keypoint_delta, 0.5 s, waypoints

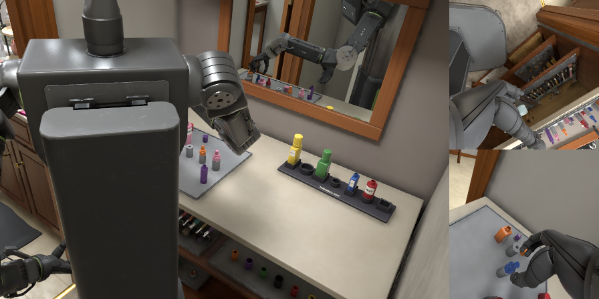R -168 699 1192, 0 100 0, -74 0 67, 39, tips 13 14 104, 20 65 105, 5 65 105, -9 34 55, -18 33 50. L -329 806 703, 52 -22 82, -22 -97 -12, 81, tips 13 10 103, 18 -89 104, 3 -90 105, -11 -90 102, -24 -88 86. Base. Camera 1621, 4 56 83, 100 -8 0

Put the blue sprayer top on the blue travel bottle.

R500537502496500503503500497t500502500i500497500m501499500r500500500l500500500 L500500500500500500499500501i500500500 B500500500
